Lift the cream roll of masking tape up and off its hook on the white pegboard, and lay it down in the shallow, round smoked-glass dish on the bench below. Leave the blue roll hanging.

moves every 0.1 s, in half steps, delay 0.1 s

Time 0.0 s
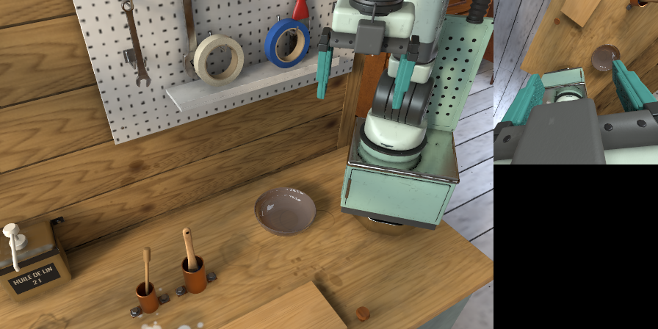C540 R543577374500600500404500528094e585535442

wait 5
Re507500496
hold
R502500499500500500460
R496500502501502502460
R494502505500504504460
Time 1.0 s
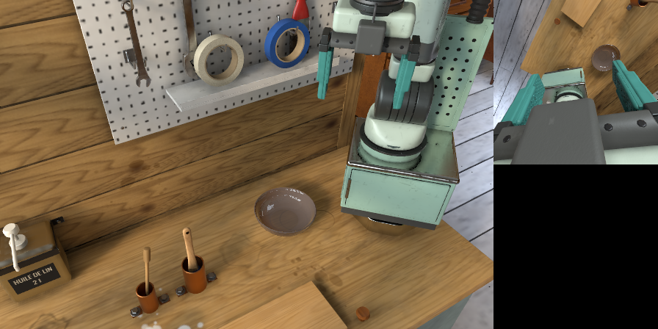C540 R543577374500600500404500528094e586535441

R489506510498508510460
R483510515498514514500
R475512522497520520500
R469514527497524524500
R465516529497526529500
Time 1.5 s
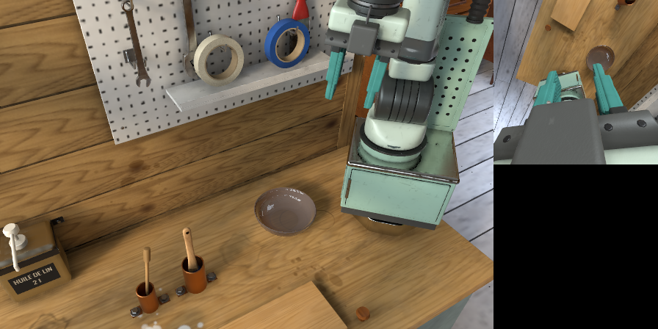C540 R539579377490600499408491537046e587534446

R465516532497528529500e503498541
R465514532497530529500
R465516532497528529500
R464516534498530530500
R466514534495528530500
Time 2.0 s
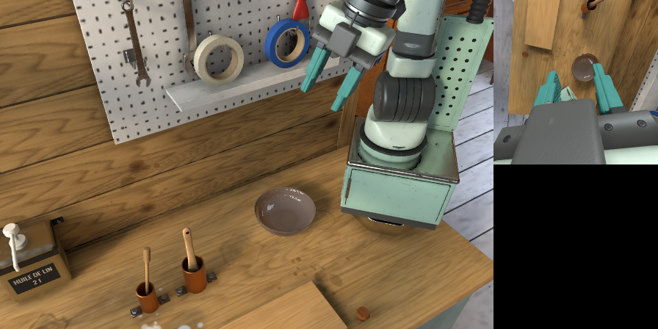C540 R530583385466594502424471559046e589534455

R466514534495528530500
R466514534497528529500e493502522
R466514535497528529500e490502516
R468514534497528529500e492502511
R466514535497528529500e497500504
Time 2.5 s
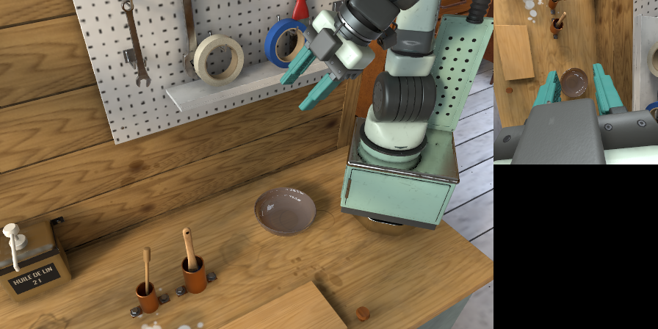C540 R521587394444582511451457576046e589534461

R468514534497528529500
R467514537497530529500
R469514536497530529500
R469514536497528529500
R469512536497528529500
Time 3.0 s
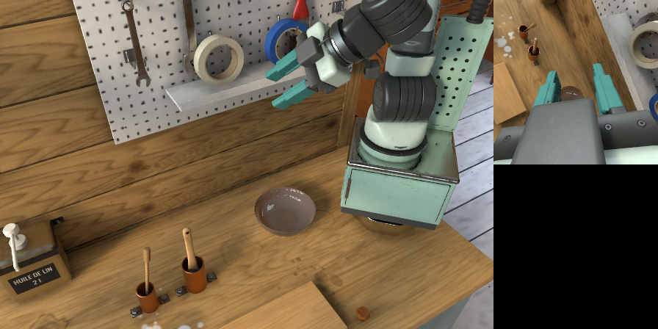C540 R513591403430567525484451586046e589534460

R471512535497528529500
R471514535497528529500
R472514537497528529500
R472512537497528529500
R473512534497528529500
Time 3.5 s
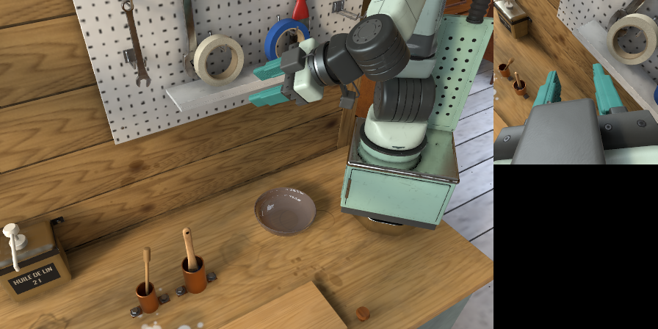C540 R505594413424549542519454587046e588534453

R473514534497530529500
R474514536497530529500
R475514538497528529500
R475512535497526529500
R475514535497528529500
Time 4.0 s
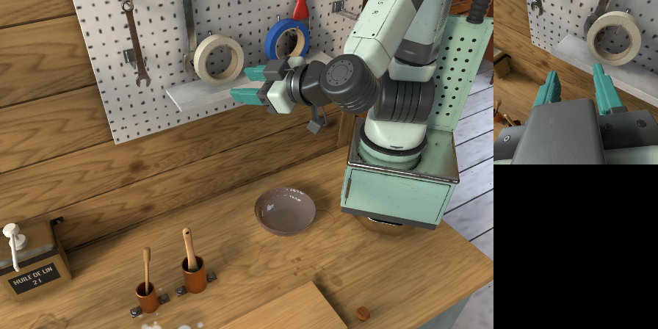C540 R498598422427531561551466579046e585535439

R474514536497530529500
R474514536497530529500
R475514535497528529500
R477514534496528527500
R481514532497524524500
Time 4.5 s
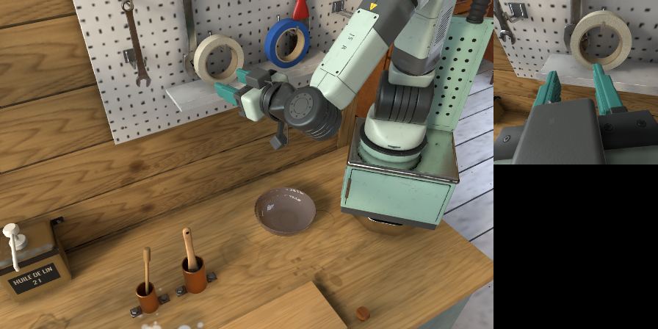C540 R492601431438516576574482565046e579541423

R482512527498522521500
R488510520499516516500
R491506514499510512500
hold
R499500503499502503500
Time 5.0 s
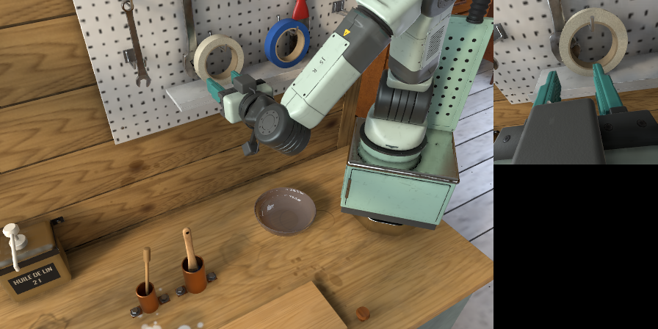C540 R488604438451507587587499549046e572546413

R500500500
hold
hold
R496500505
R490498512
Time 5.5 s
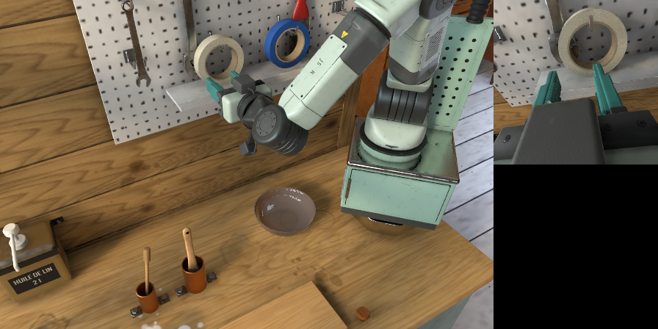C540 R488604438452507588588500548046e572547412

R476494524502500499500
R459488534
R455488543503500501500
R461494547
R472500541
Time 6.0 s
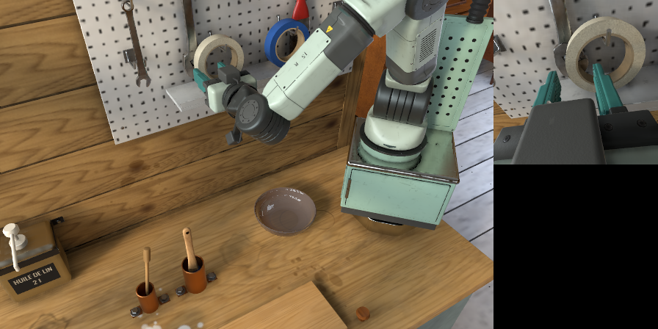C540 R480602446452505588588500548046e569547413

R482500530
R490500516
R497500508
hold
R500500500500500500460
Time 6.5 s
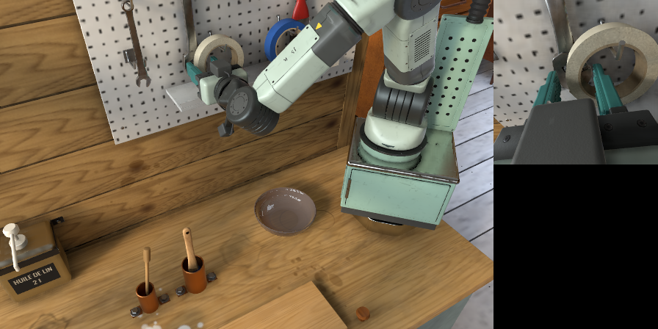C540 R476602452452505588588500548046e566547414

R500500500502500499460
R500500500502500499460
R500500500500500500465
hold
hold
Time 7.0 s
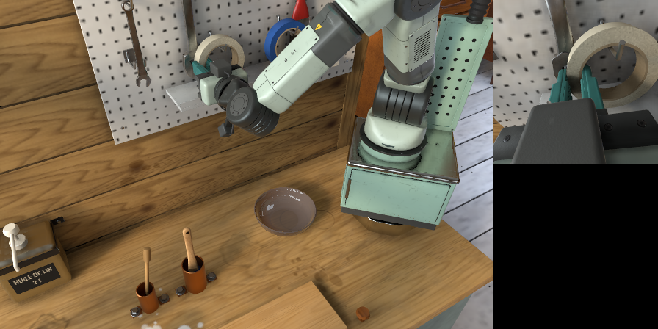C540 R476602452452505588588500548018e566547414

hold
R500500500
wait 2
R500490500
R500478500
R501464497
R504456494
R511458481
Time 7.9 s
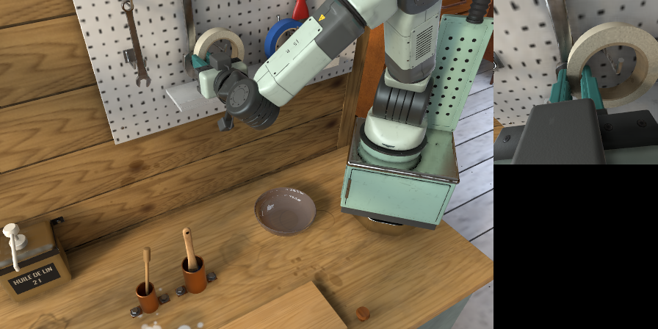C540 R477597452452505588588500548018e567546416

R520470465
R529484447
R536494434
R541508427496502497500
R547526424492502493500
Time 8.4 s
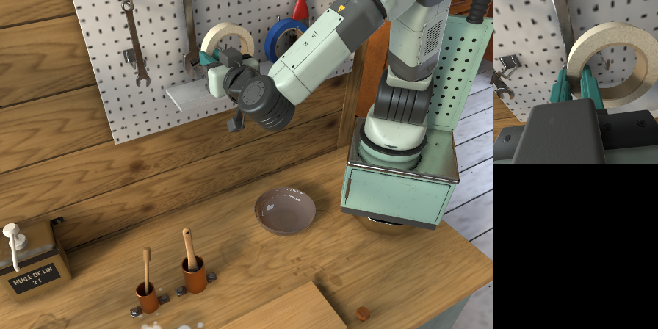C540 R483592440452505588588500548017e572544418

R545558434482504487500
R541586452473506482500
R534602469468508478500
R526608480468508476500
R520612492466508477500
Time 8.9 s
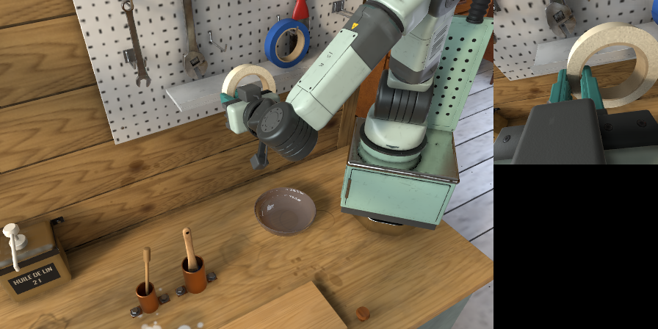C540 R493611426458529586590497544018e574546412

R517610498467508479500
R517614502465508480500
R514614506465508480500
R515612512464508478500
R514610515465508480500
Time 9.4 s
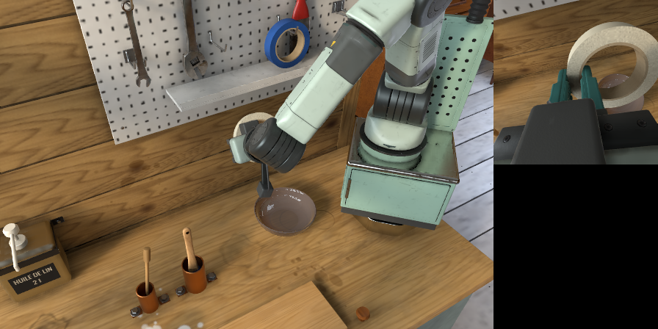C540 R498640426472560575592493539018e568549410

R515608517463508481500
R516610519464506483500
R520608521464506483500
R524608524463506485500e439514527
R527606527461506486500e437516535
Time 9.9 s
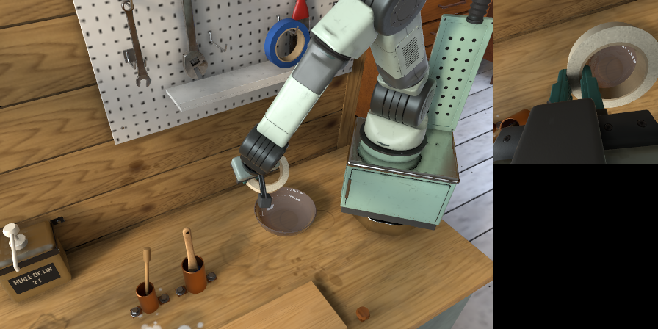C540 R502669431488584553593491536018e557553411

R534606527461506489500e432520539
R539598527460504492500e433522544
R544592529460504496500e428524553
R542572525465504498500e438524554
R538556521472504499500
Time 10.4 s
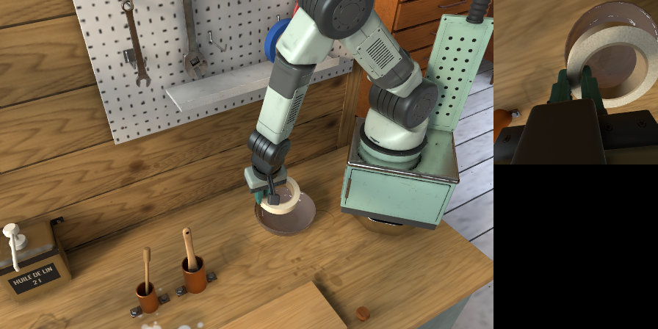C540 R511694438495597522594497534018e539558421

R527536513479502499500
R520520508488500499500
R511508503494500501500
hold
hold
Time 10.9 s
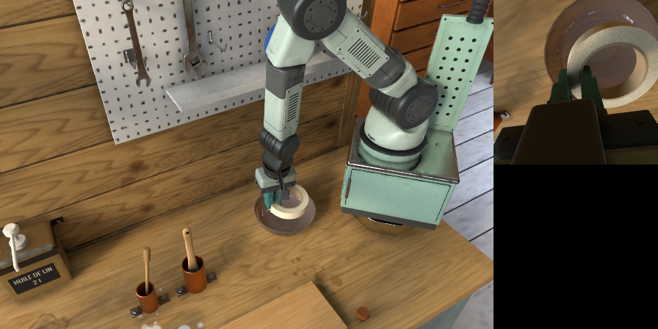C540 R517701441495600509594502533017e531562430

R498506501
R498516501499500498500
R496530500498500496500
R491538500495500496500
R493538499494500496500
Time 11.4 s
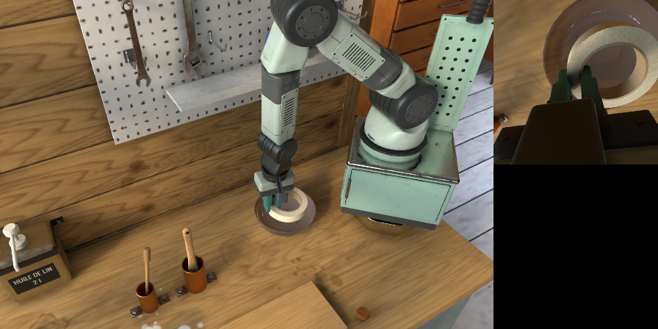C540 R516706441497600508594500533017e528565430

R496534500495500498500
R498526501
R500520500499500498500
R500516500
R500512500
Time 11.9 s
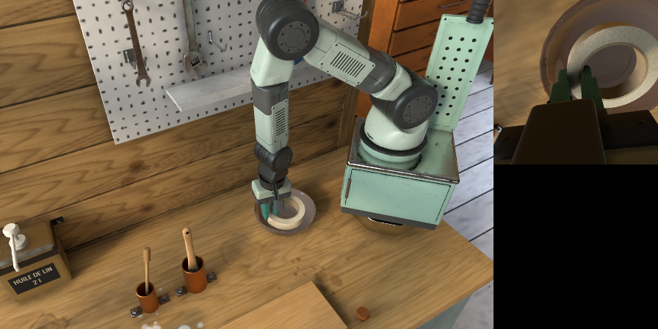C540 R515713441498600505594500533017e521573432

hold
hold
R500502500500500500514
R500502500500500500505
hold
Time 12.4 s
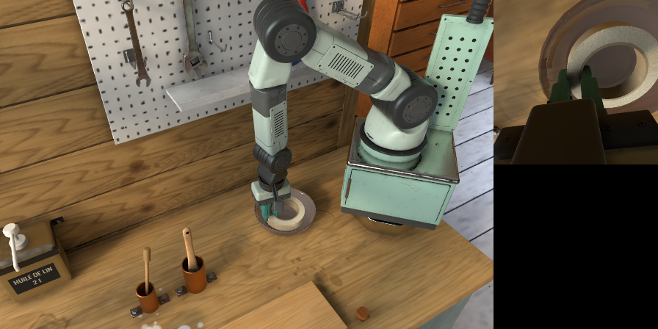C540 R515714441499600504594500533017e519574432

hold
R500500500
hold
R500498500
R500492500
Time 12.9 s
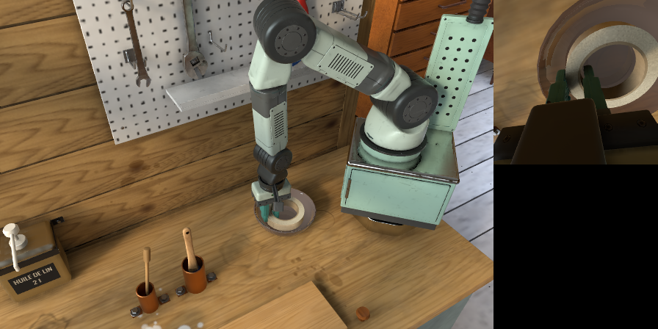C540 R515714441499600505594500533022e519574432

R500482500
R501464497
R499448494500500500540
R499432480500500500540
R500424466500500500540
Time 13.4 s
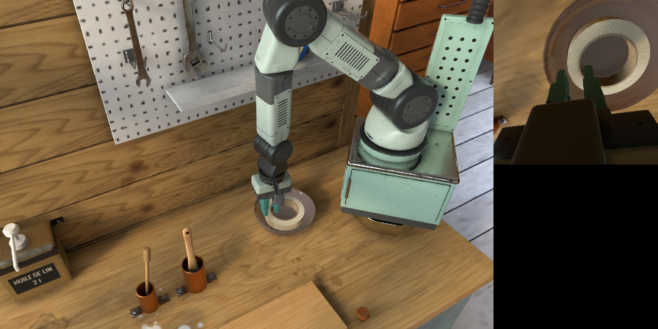C540 R515706440499600505594500533022e524568434

R501422450500500500540
R502430443500500500540e560446507
R501440445500500500540
R502452456500500500529
R502468470
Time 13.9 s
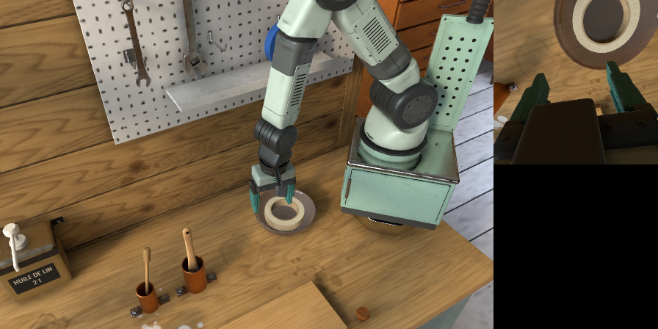C540 R516689429498600505594500533080e539553437

R502480481
hold
R498498496
hold
R500500500
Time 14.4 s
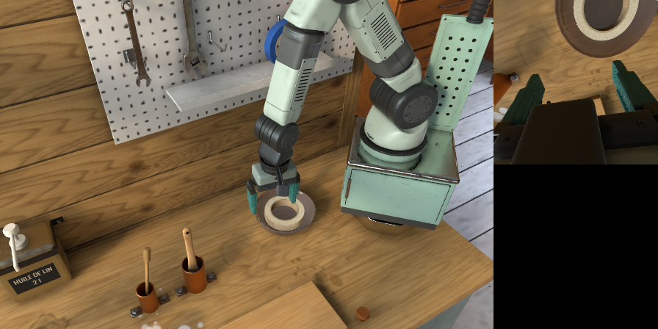C540 R516684424498600505594500533094e543550437

hold
hold
hold
hold
hold
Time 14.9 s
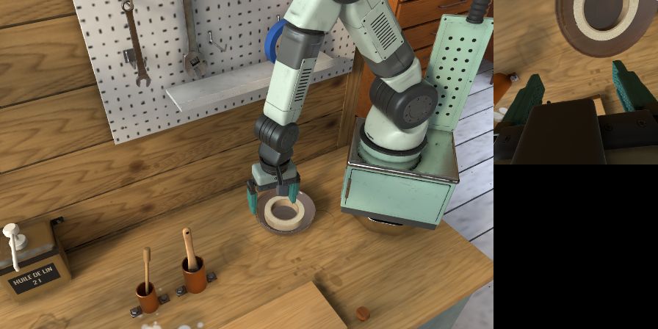C540 R516684424498600504594500533094e543550437

hold
hold
hold
hold
hold
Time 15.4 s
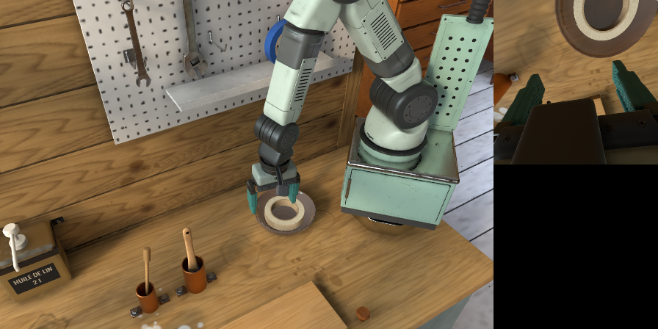C540 R516684424498600504594500533094e543550437

done
